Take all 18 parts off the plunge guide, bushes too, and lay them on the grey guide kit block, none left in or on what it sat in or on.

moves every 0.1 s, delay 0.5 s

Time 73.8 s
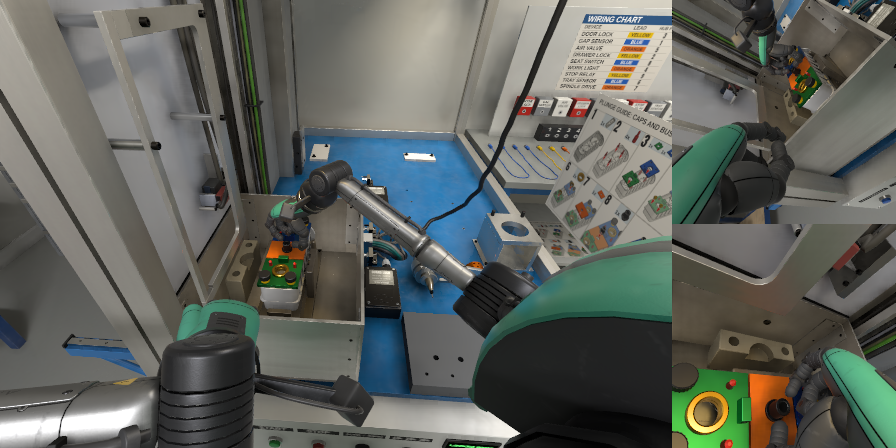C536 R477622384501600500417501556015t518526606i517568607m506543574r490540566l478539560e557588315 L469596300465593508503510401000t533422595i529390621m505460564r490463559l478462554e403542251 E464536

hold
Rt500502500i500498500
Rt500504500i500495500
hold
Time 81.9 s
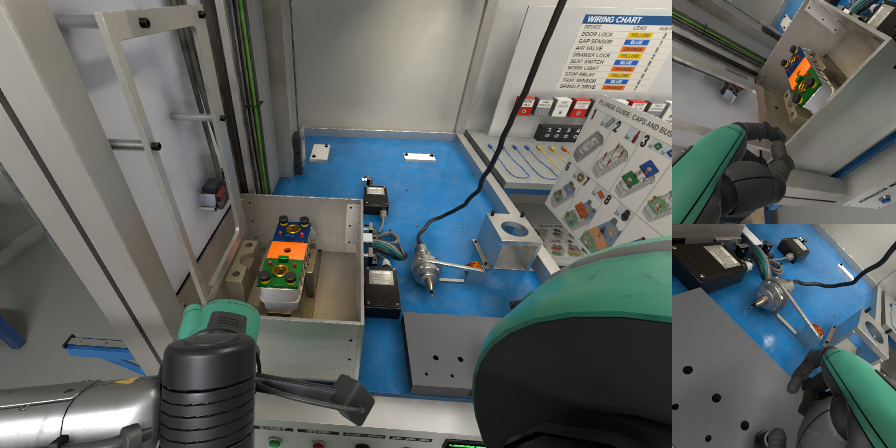C536 R590635336498600501483499598031t516515610i515579611m506543570r490541562l478540556e583597232 L469595300465593508503510401000t533422595i529390621m505460564r490463559l478462554e403542251 E464536

R455474519501489504500
R455474519502489504500
R455475519502489504500
R454477519502489504500
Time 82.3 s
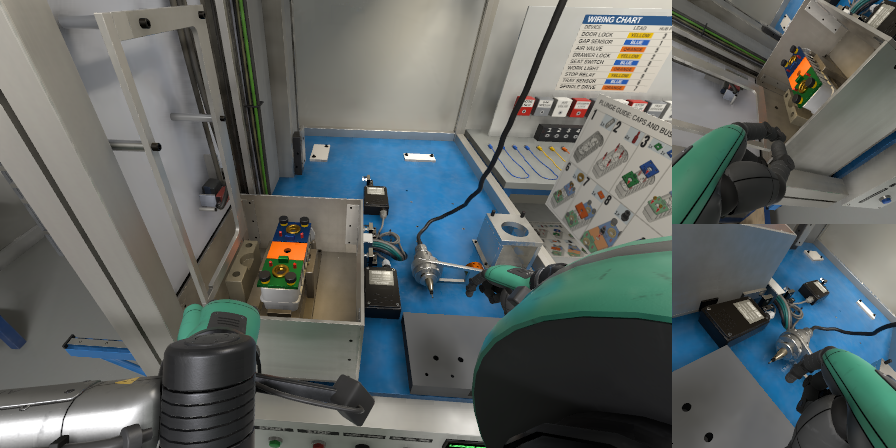C536 R570624345494600503467495594063t517493624i515599626m506543574r490541565l478539559e588598242 L469596300465593508503510401000t533422595i529390621m505460564r490463559l478462554e403542251 E464536

R453480520502490503500
R451485520501490503500
R451490520501489504500
R452492520501488503500
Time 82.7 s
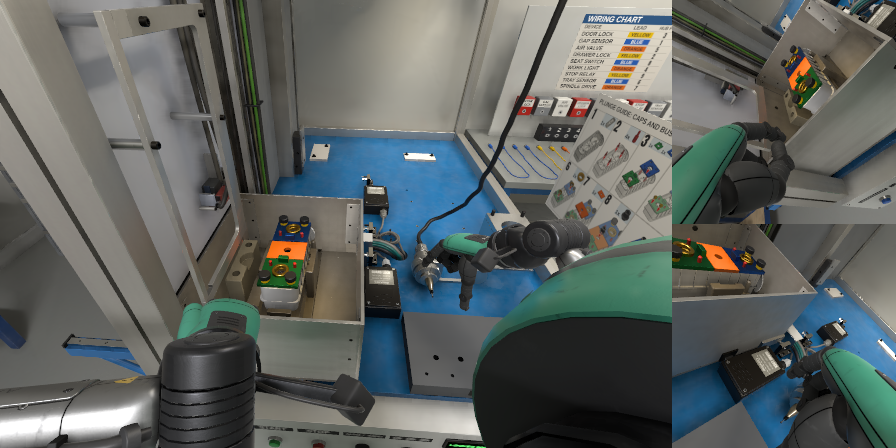C536 R550613353488599503452491588066t515492624i515602625m506543574r490540566l479539559e591598259 L469595300465593508503510401000t533422595i529390621m505460564r490463559l478462554e403542251 E464536

R455494519501486501500
R458495518501484499500
R461496517501482497500
R462498517501481496500e474488539
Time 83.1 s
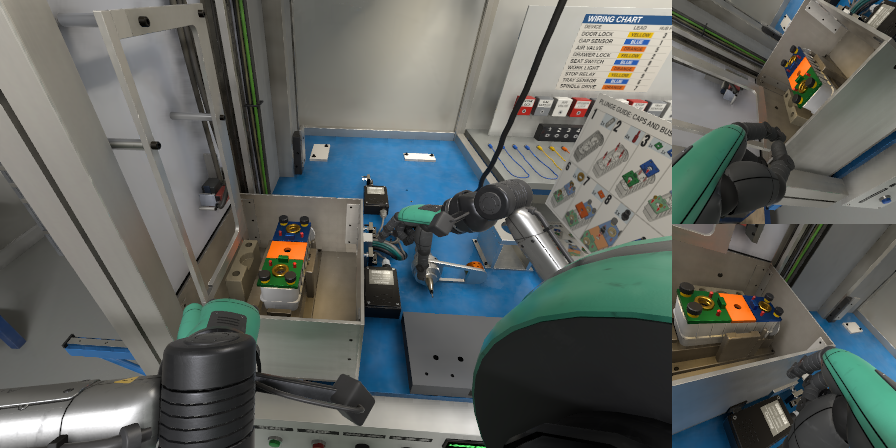C536 R529605362484599502439488579066t515491624i515602625m506543574r490540566l479539559e589596279 L469595300465593508503510401000t533422595i529390621m505460564r490463559l478462554e403542251 E464536

R463502516501481496500
R463507515502481496500
R465510514503482496500
R466513513503482497500
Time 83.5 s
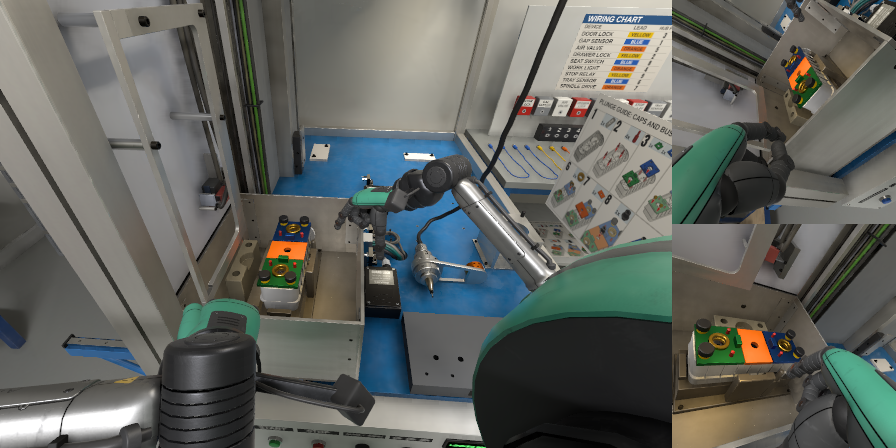C536 R510603371485599499423489563066t515491624i515602625m506543574r490540566l479539559e584589299 L469595300465593508503510401000t533422595i529390621m505460564r490463559l478462554e403542251 E464536

R467515513503482497500
R471515511502485497500
R476512509502488498500
R482509506502491499500
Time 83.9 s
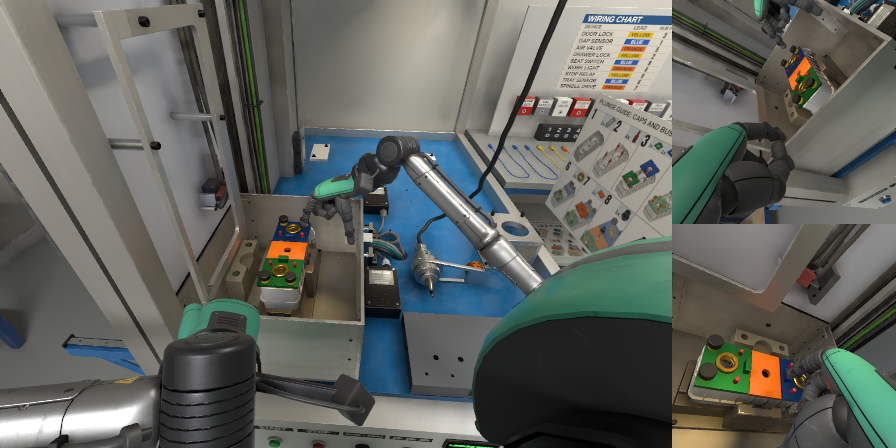C536 R495605378493600497408495539066t515491624i515602625m506543574r490540566l479539559e569585313 L469595300465593508503510401000t533422595i529390621m505460564r490463559l478462554e403542251 E464536

R488505503502493499500
R494502501
R498501500
hold
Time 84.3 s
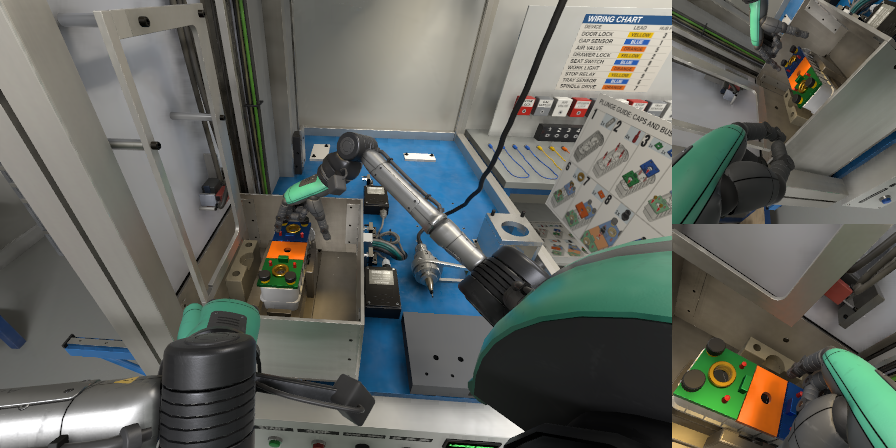C536 R483611383499600498401499516066t515491624i515602625m506543574r490540566l479539559e555583319 L469595300465593508503510401000t533422595i529390621m505460564r490463559l478462554e403542251 E464536

hold
R498508500
R495516499
R494519498
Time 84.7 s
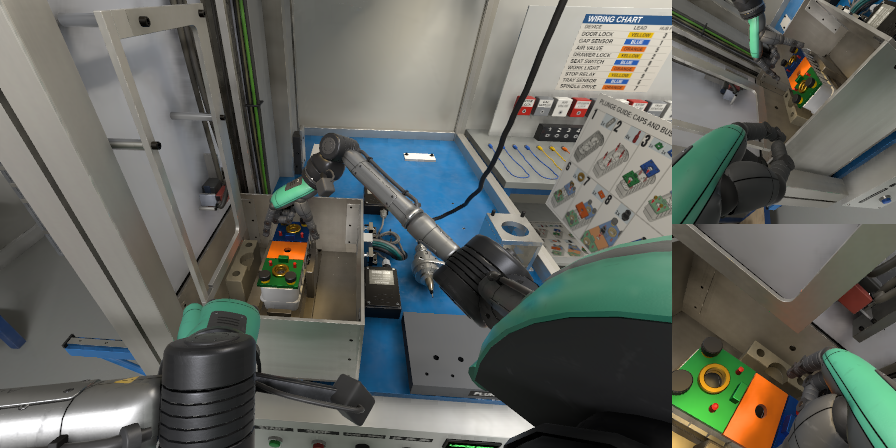C536 R479613385500600500400500507066t515491624i515602625m506543574r490540566l479539559e550581321 L469595300465593508503510401000t533422595i529390621m505460564r490463559l478462554e403542251 E464536

R495517498
R497515499
R499512500
R500506499
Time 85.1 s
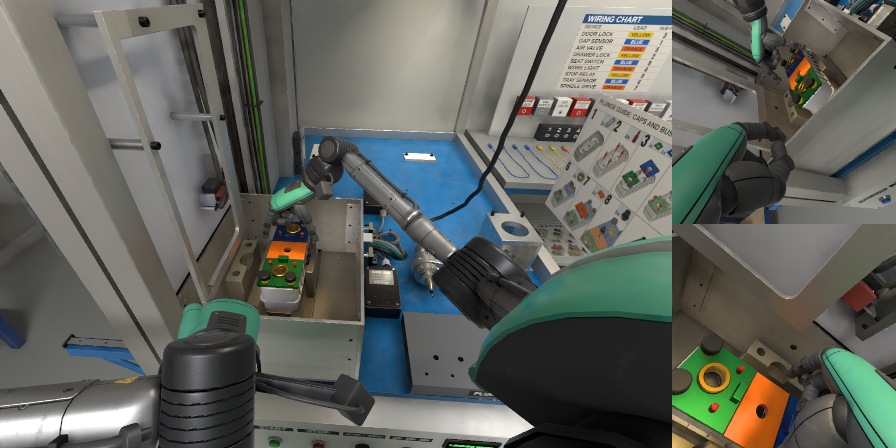C536 R478617385500600500400500507066t515491624i515602625m506543574r490540566l479539559e550582320 L469595300465593508503510401000t533422595i529390621m505460564r490463559l478462554e403542251 E464536

hold
R500500500
hold
Rt500503500i500495500
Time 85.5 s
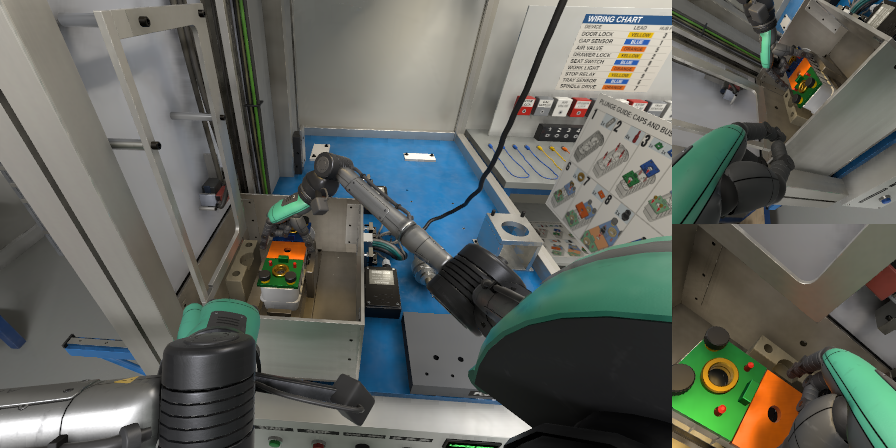C536 R476623385500600500400500507066t515491624i515602625m506543574r490540566l479539559e548584319 L469595300465593508503510401000t533422595i529390621m505460564r490463559l478462554e403542251 E464536

R500499500t500505500i500493500
Rt500505500i500493500
Rt500505500i500493500
Rt500505500i500493497
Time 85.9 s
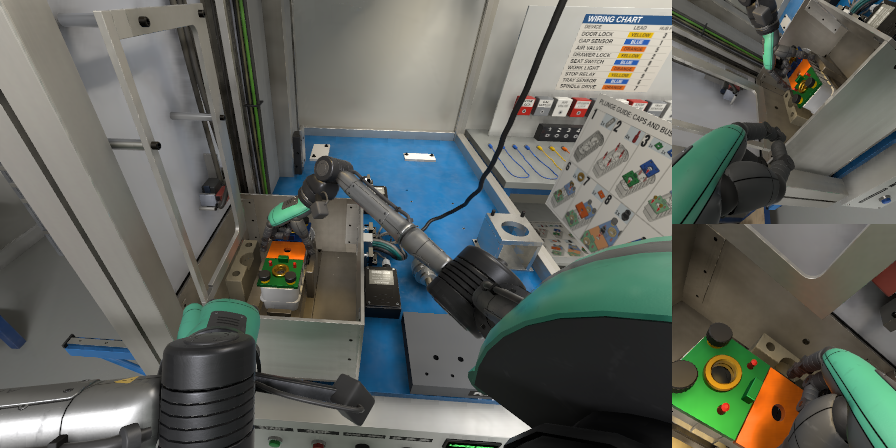C536 R476624384500600500400500507066t515492624i515602625m506543574r490540566l479539559e548585319 L469595300465593508503510401000t533422595i529390621m505460564r490463559l478462554e403542251 E464536

Rt500502500i500497500
Rt500508501i500491502m500500499r500500499l500500499
Rt500515502i501484503m500500497r500500497l500500497
Rt500519501i501480501
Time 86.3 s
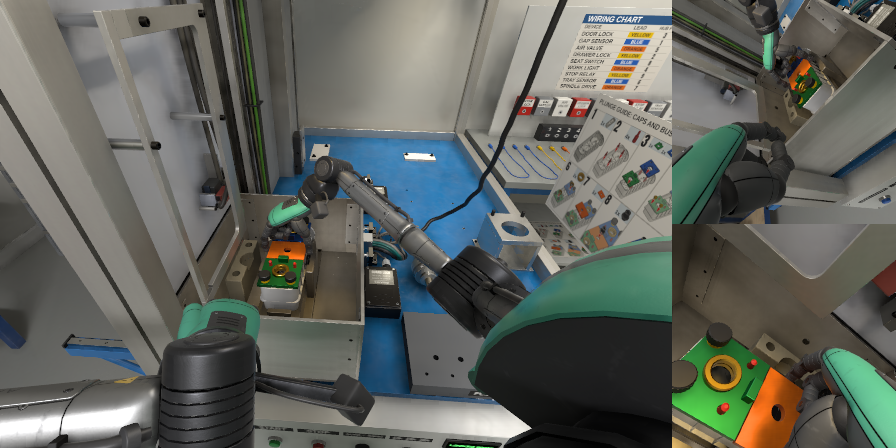C536 R476624384500600500400500507057t515497624i515594625m506543574r490540566l479539559e548585319 L469595300465593508503510401000t533422595i529390621m505460564r490463559l478462554e403542251 E464536

Rm500500497r500500497l501500497
Rt500519501i501480500m500500497r500500497l501501498
Rm500500497l501501498
Rm500500497r500500497l500500498
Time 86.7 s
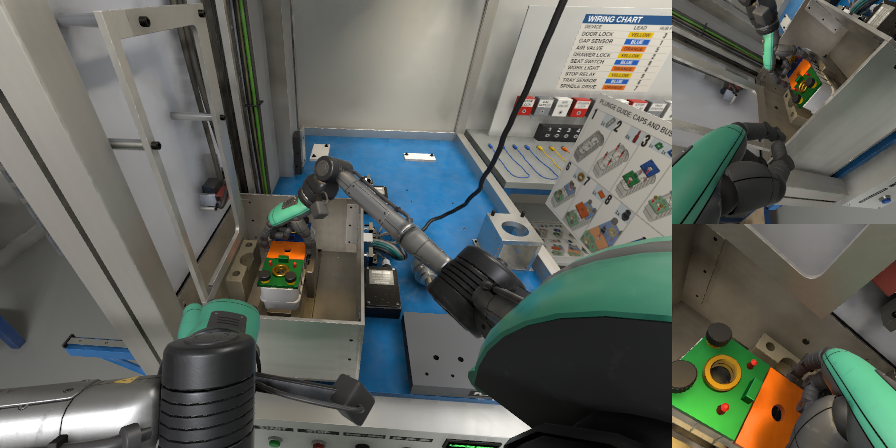C536 R476624384500600500400500507055t515499624i515593625m506543573r490540565l479539558e548585319 L469595300465593508503510401000t533422595i529390621m505460564r490463559l478462554e403542251 E464536

R500498500 L500500501
R500492500m500500497r500501497l500500498 L501502509499500500500
R501484499 L502503519498501500500
R506480498500501500500 L503505531497501500500
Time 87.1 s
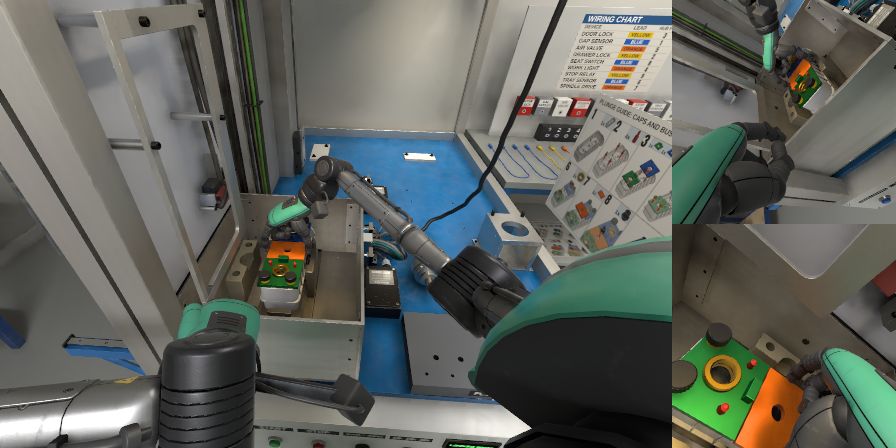C536 R476624384500600500400500507054t515499625i515592625m506543569r490540561l479540555e548585319 L469595300465593508503510401000t533422595i529390621m505460564r490463559l478462554e403542251 E464536

R513479495499502501500t501519501m500501498r500501498l500501499 L505507540496501500500
R523478491498504501500 L505508547496502500500e519501515
R533477488497506501500 L504508550496503500500e519500514
R540475485496507501500m500501499r500501499l500501499 L502508549498506502500e519501513
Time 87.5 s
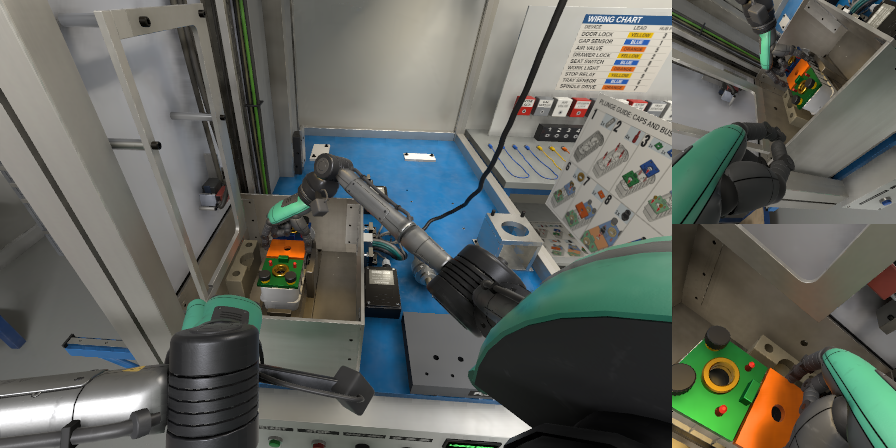C536 R476621384500600500400500507054t515499625i515592625m506543565r490541558l479540553e549584319 L469596304465594507503508400000t533422595i529390621m505460564r490463559l478462554e404542252 E464536

R544475483496507501500 L500508546501510505500
R547480481496508501500 L497508544503513507500
R548486481495508501500 L495508542504515508500e511515505
R550493481495507501500 L494508542504516509500e511527503
